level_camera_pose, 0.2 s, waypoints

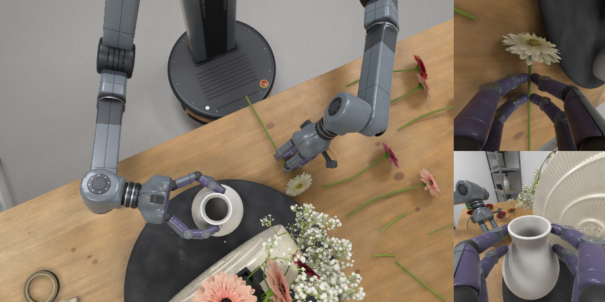R -30 798 20, 96 24 -15, -15 0 -99, 69, tips 22 -43 176, 22 45 176, -22 55 176, -22 -53 176. L 183 970 161, -40 86 -32, -80 -50 -34, 0, tips 22 10 176, 22 -10 176, -22 -10 176, -22 10 176. Camera 1000, 0 98 20, 100 0 0
R493699255596524485485500401069t500500500i500500500m500500500r500500500 L546743290460586468420450466000t500500500i500500500m500500500r500500500

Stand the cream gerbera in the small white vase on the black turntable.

R493699255596524485485500401051t500511498i500483498m500482499r500518499 L545736291460586469421450465000t500490496i500514494m500514494r500485493
